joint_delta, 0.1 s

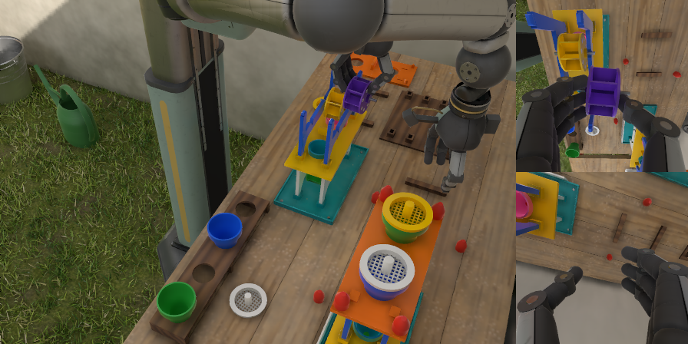R joints 109 30 -117 99 -71 14 47, 546 -167 263, 0 0 -100, -34 94 0, 49, tips 0 -34 145, 23 33 147, 0 33 147, -23 33 147. L joints 114 4 -100 121 -70 17 22, 339 -39 307, -2 1 -100, 99 -10 -2, 33, tips 0 26 144, 23 -24 147, 0 -25 146, -23 -25 147. Torso joints 769. Base. Camera 530 -895 943, -31 62 -72, 90 44 -1

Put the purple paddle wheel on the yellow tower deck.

R499500499499501499499501t500500500i500500500m500500500r500500500 L518441508513532503603485t500486496i500508498m500507498r500508498 B500500500
